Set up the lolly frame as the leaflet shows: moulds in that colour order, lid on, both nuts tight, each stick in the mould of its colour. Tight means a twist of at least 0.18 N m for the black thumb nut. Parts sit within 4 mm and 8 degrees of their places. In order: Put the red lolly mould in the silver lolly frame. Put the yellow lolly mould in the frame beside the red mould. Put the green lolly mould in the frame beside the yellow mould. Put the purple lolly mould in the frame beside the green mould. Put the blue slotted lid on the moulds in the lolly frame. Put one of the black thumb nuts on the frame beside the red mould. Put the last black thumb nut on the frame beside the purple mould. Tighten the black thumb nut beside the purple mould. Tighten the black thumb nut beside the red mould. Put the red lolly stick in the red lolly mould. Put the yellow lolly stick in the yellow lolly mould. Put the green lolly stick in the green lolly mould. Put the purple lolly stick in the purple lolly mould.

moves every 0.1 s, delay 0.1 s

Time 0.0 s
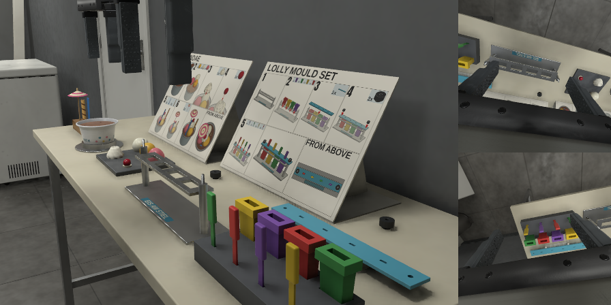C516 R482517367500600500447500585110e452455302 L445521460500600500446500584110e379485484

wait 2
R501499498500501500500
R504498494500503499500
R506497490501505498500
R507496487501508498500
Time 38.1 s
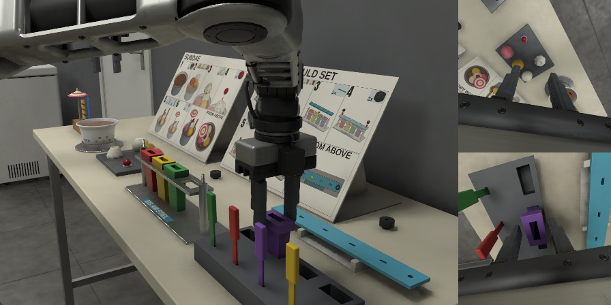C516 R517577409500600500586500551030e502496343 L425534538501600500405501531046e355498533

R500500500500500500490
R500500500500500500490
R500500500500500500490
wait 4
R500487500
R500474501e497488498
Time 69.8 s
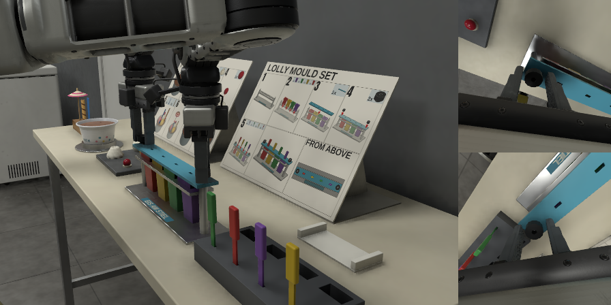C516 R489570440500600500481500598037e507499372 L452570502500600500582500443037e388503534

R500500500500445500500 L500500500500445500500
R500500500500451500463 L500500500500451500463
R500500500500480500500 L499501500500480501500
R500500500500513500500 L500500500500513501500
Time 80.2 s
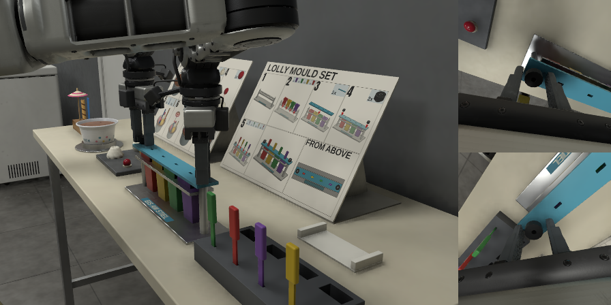C516 R489570440500600500491500600037e507499372 L452570502500600500574500433037e388503534

R500500500500446500500 L500500500500446500500
R500500500500451500463 L500500500500451500463
R500500499499480500500 L500500500500480500500
R500500499499513500500 L501500500500513500500
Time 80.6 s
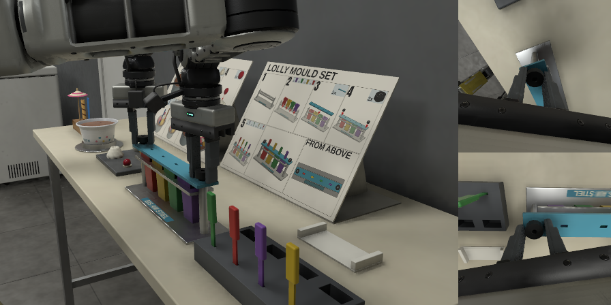C516 R489570440500600500427500569024e507500372 L452570502500600500600500499025e388503534

R500500499500537500500e500496500 L501500500500537500500e501497499
R500500499500549500500 L501500500500550500500
R500500499500554500500 L501500500500555500500
R500500499500555500500 L501500500500556500500
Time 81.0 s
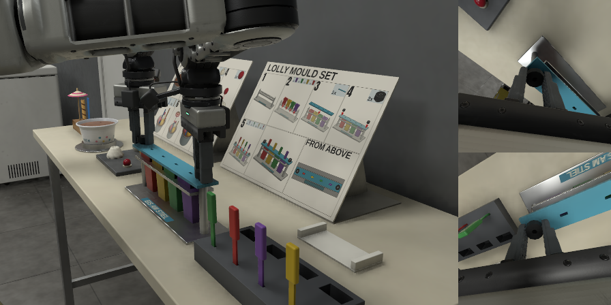C516 R489570440500600500476500597024e507499372 L452570502500600500584500445025e388502534

R500500500500555500500e500497501 L501500500500556500500e501498499
R499500500500555500500 L501500500500556500500
R499500500500555500500 L501501500500556500500
R499500500500555500500 L501501500500556500500
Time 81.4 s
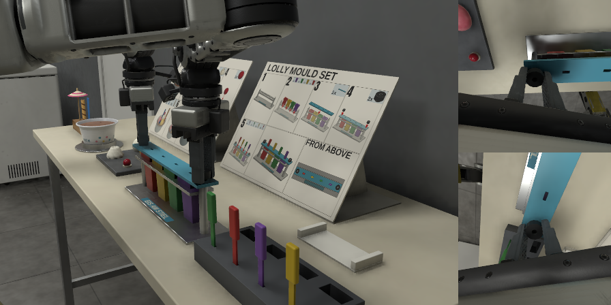C516 R489570440500600500564500576024e507499372 L452570502499600500505500400025e388503534

R499500501500555500500e500497500 L501501499500556500500
R499500501500555500500 L501500499499556500500
R500500501500555500500 L502500499499557500500e500497500
R500500501500555500500 L501500499499557500500
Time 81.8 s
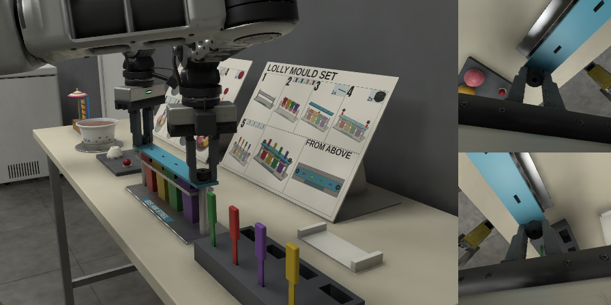C516 R489570440500600500600500504024e507498372 L452570502499600500430500429024e388502533

R500500501500556500500e499496503 L501500499500556500500
R500500501500556500500 L501500498500556500500
R500500501500555500500 L501500498499556500500
R501500501500555499500 L501500498499556500500e500498500
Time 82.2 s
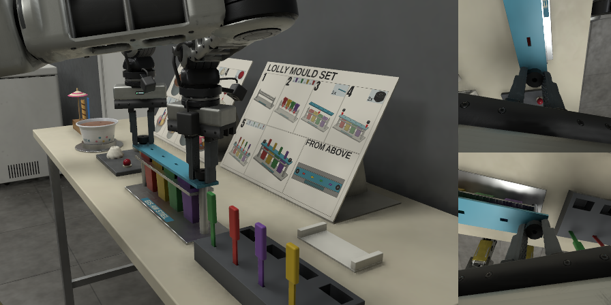C516 R489570440500600500576500436024e507497372 L452570502500600501400500494024e388503533

R501500501500555499500 L501500498499556500500
R501500501500555500500 L501500498500556500500
R501500500500555500500 L501500499500556500500
R501500500500555499500e499495503 L500500499500556500500
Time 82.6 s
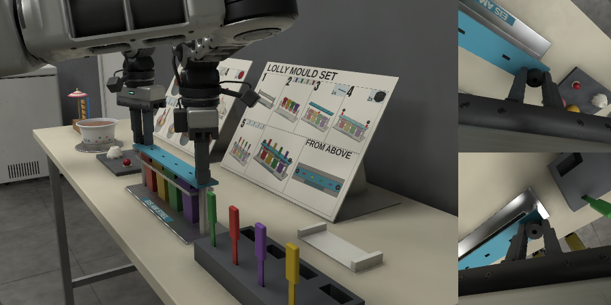C516 R489570440500600500494500400024e507497372 L452570502500600500436500577024e388503534

R501500500500554499500 L500500499500556500500
R501500500500550500500 L500500499500552501500e501499500
R501500499500531500500 L500500499500532501500
L500500499500511500500
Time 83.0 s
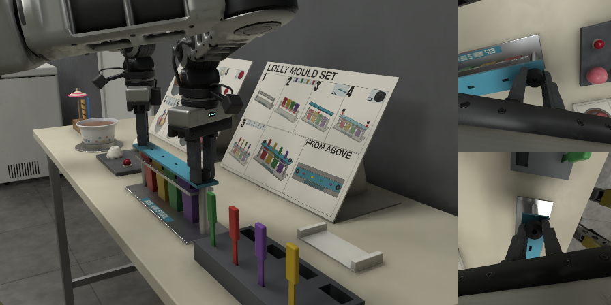C516 R489570440500600500435500424024e507496373 L452570502500600500498500600024e388503534

hold
R500500499500500500500
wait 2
R501500499500488500515 L500500499500489500514
R501501499500475500513 L500500499500475500513
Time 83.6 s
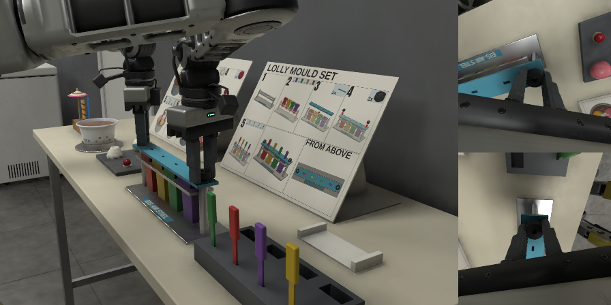C516 R489570440500600500432500427024e507496373 L452570502500600500502500600024e388503534

R501500499500461500500 L500500499500461500500e500498500
R500500500500451500500 L500501500500450500500
R499500501500446500500 L501500501500446500500
R500500501500445500500 L500500501500445500500
